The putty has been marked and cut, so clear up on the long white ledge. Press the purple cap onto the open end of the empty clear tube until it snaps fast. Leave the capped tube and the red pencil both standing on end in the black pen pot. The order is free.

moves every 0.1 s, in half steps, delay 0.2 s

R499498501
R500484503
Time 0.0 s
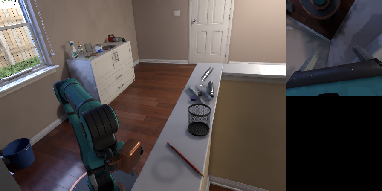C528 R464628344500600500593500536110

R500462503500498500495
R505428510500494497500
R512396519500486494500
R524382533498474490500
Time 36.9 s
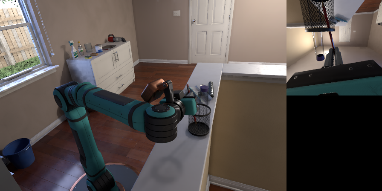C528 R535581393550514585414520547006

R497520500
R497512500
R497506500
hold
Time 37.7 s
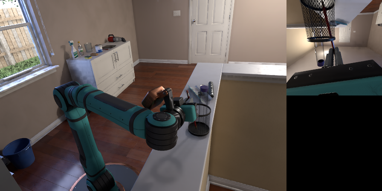C528 R535587393550513585414521547008

hold
R494496500
R487494485
R475488466
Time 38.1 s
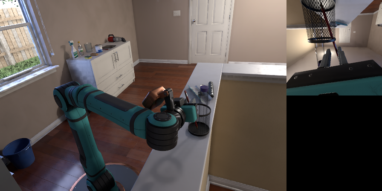C528 R535587393550514585414521547022

R464478442
R456470429
R455466428
R458466436
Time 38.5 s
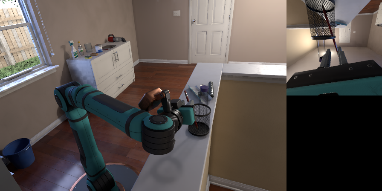C528 R531585387550514585414521547022

R466470449
R475478463
R484486479
hold
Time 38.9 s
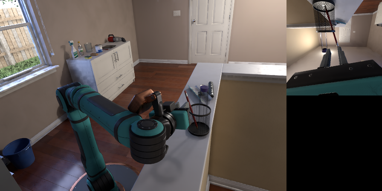C528 R526581377550514585414521547022

hold
hold
hold
hold
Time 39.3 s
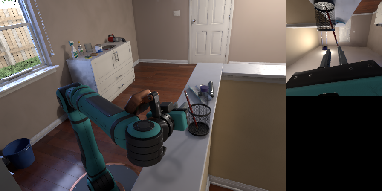C528 R524580375550514585414521547022

hold
hold
hold
hold
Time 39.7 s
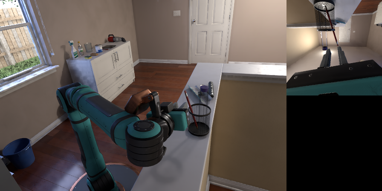C528 R524580375550514585414521547022

hold
hold
hold
hold
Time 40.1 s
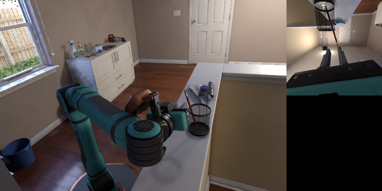C528 R524580375550514585414521547022

done
